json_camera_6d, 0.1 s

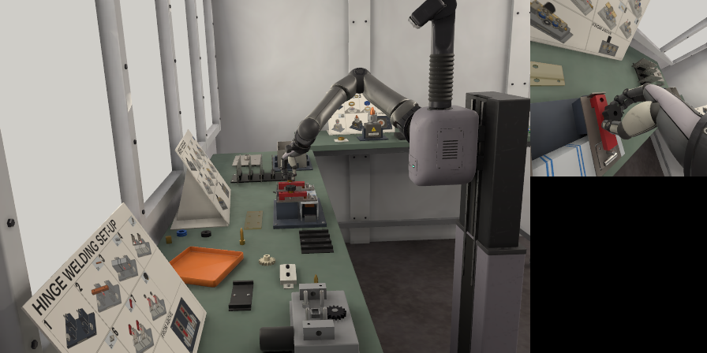R 88 1 1712, 5 97 24, -55 -17 81, 24, tips 15 20 104, 21 57 105, 5 56 104, -9 36 47. Base. Camera 1403, -5 -97 -25
{"arm": {"position": [0.088, 0.001, 1.712], "rotation": [-0.831, 0.177, -0.527, -0.553, -0.174, 0.815], "gripper": 0.024, "thumb": [0.015, 0.020, 0.104], "index": [0.021, 0.057, 0.105], "middle": [0.005, 0.056, 0.104], "ring": [-0.009, 0.036, 0.047]}, "base": [0.000, 0.000, 0.000]}

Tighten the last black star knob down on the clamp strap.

{"arm": {"position": [0.087, 0.001, 1.711], "rotation": [-0.999, 0.045, 0.026, 0.014, -0.252, 0.968], "gripper": 0.009, "thumb": [0.020, 0.055, 0.089], "index": [0.018, 0.036, 0.097], "middle": [0.005, 0.041, 0.097], "ring": [-0.009, 0.036, 0.047]}, "base": [0.000, 0.000, 0.000]}
